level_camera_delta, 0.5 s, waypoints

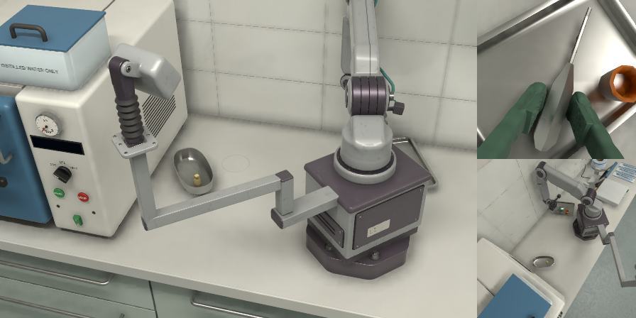R 325 1012 1268, 40 86 -33, -64 0 -77, 23. Camera 1038, -3 62 78, 100 5 0

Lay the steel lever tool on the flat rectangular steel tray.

R499500501499500501515
